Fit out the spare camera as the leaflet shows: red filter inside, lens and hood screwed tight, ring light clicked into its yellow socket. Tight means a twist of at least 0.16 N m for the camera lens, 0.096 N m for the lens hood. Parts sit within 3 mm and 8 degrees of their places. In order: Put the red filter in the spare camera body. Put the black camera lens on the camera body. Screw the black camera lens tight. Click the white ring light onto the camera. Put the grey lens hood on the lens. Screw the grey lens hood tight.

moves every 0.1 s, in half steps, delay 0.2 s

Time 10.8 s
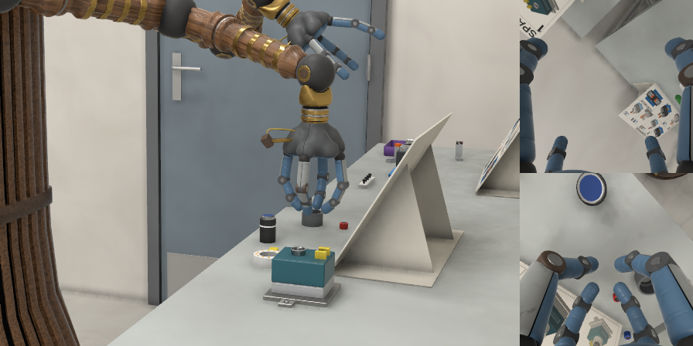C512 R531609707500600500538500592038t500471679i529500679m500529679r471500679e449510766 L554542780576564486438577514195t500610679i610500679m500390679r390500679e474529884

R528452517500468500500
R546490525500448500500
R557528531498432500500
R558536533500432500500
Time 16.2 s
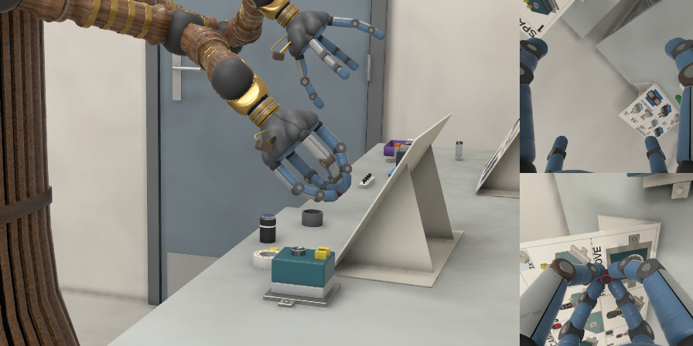C512 R537587644568570481479544588013t500484678i517500678m500517678r484500678e455520757 L554542780576564486438577514195t500610679i610500679m500390679r390500679e474529884

R464492415514502560500e562500381
R464494415519500563500e566470364
R465492419520500559500
R466492425518500549500
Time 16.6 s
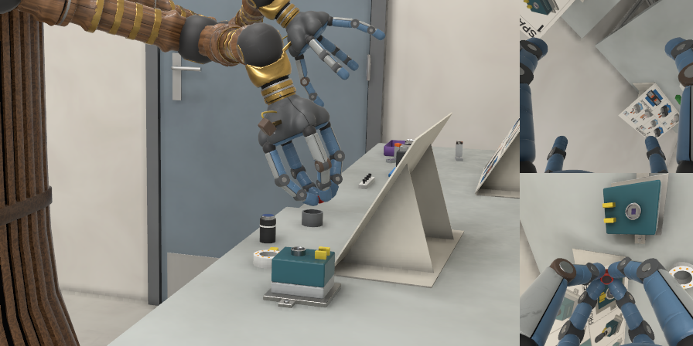C512 R528586626534593487466525591013t500484678i517500678m500517678r484500678e466523736 L554542780576564486438577514195t500610679i610500679m500390679r390500679e474529884

R472496440515500534500
R477498458510500518500
R488498480504500507500
Ri488499494m502486492r511500494
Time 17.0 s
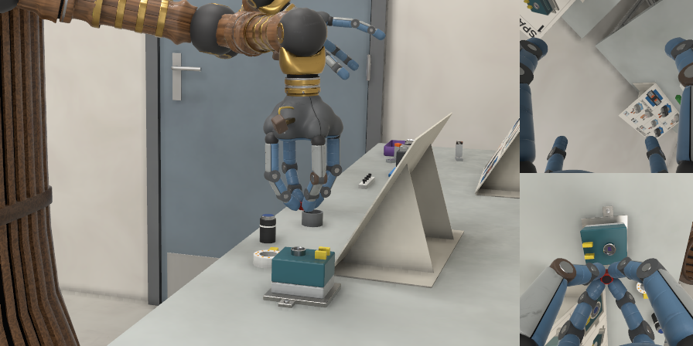C512 R521586612502600500461501592013t500484678i517500678m500517678r484500678e475516709 L554542780576564486438577515195t500610679i610500679m500390679r390500679e473529885

R498498500
hold
R497504496
R497520496
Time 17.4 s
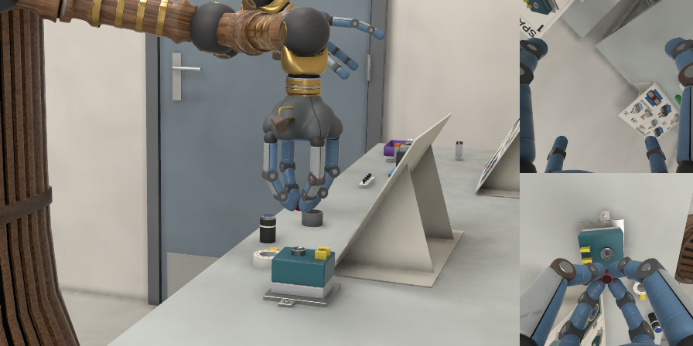C512 R520585611500600500461500592013t500484678i517500678m500517678r484500678e476516705 L554542780576564486438577514195t500610679i610500679m500390679r390500679e473529885

R495534497
R496546499
R496550499
R496542499
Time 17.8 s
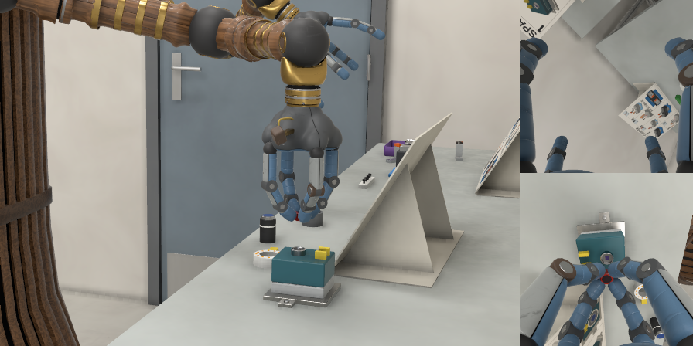C512 R520591610500600500461500592013t500484678i517500678m500517678r484500678e476518705 L554542780576564486438577515195t500610679i610500679m500390679r390500679e474529885

R496532499
R498524498
R498516498
hold
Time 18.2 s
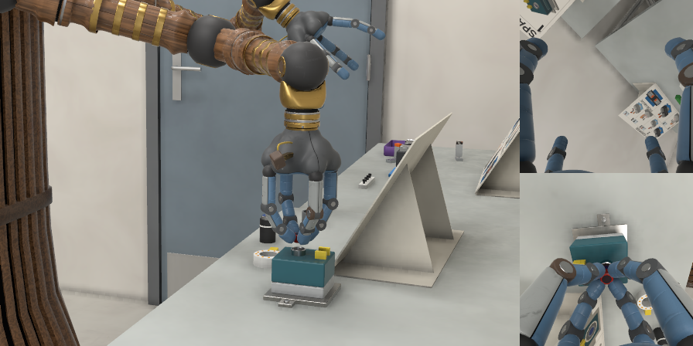C512 R519600610500600500461500592013t500484678i517500678m500517678r484500678e475522704 L554542780576564486438577514195t500610679i610500679m500390679r390500679e473529885

hold
R498500500i488500493r510500495
R496502501
R496504499
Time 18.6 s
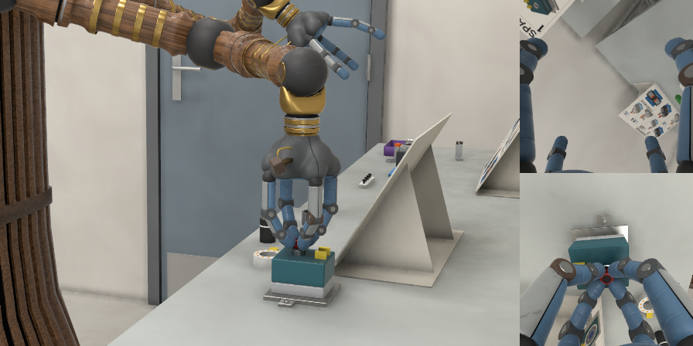C512 R519601610500600500461500592013t500484678i517500678m500517678r484500678e474524704 L554542780576564486438577514195t500610679i610500679m500390679r390500679e473529885

R498504498
R498506498
R498506498
hold
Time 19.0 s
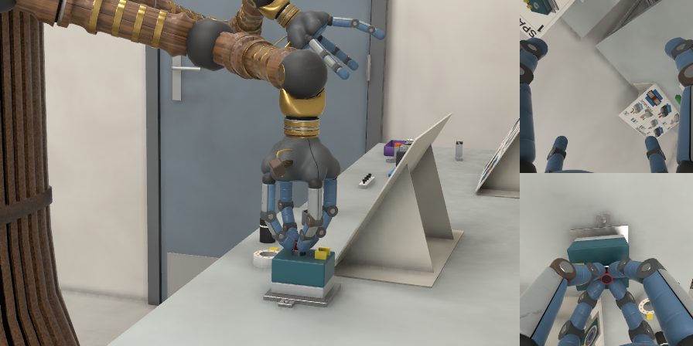C512 R519602610500600500461500592013t500484678i517500678m500517678r484500678e474524704 L554542780576564486438577514195t500610679i610500679m500390679r390500679e473529885

R498502498
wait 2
Rt500507496i491500495m501490494r507499496
Rt500502499i497500499m500497499r503500499
Rt500499500i501500500m500501500r499500500
Rt500499500i501500500m500501500r499500500
Rt500498500i502500500m500502500r498500500
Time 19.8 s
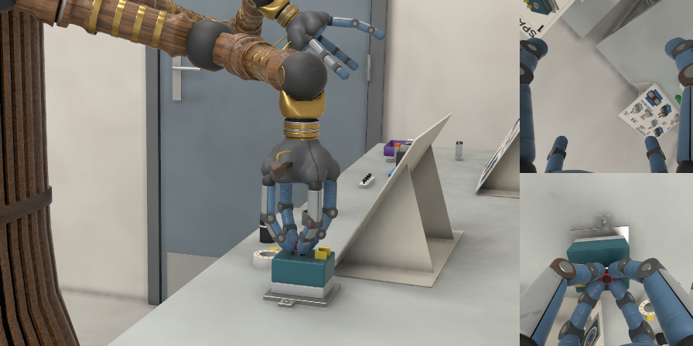C512 R519603610500600500461500592014t500484678i517500678m500517678r483500678e474524704 L554542780576564486438577514195t500610679i610500679m500390679r390500679e473529885

Rt500498500i502500500m500502500r498500500
Rt500493500i506500500m500506500r494500500
Rt500492500i507500500m500507500r494500500
Rt500494500m500505500
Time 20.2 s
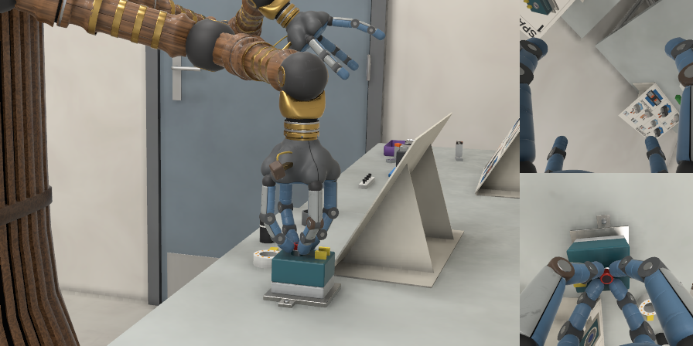C512 R519603610500600500461500592019t500481678i519500678m500519678r481500678e474524704 L554542780576564486438577514195t500610679i610500679m500390679r390500679e473529885

Ri502500501m500502501r497500501
Rt500500501
hold
Rt500501500
hold
